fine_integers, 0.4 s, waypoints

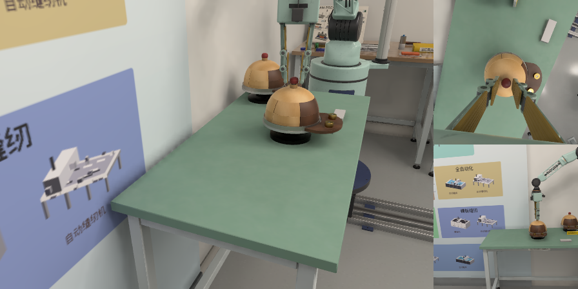R 768 -295 216, 0 0 -100, 11 99 0, 37. Base. Camera 1923 -396 512, -90 -12 -43, -12 99 -2
76777,-29456,21645,-1783,-31362,-71,3686,0,0,0

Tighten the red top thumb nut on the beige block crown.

76768,-29451,21550,6499,-30749,-14,3686,1,3,1
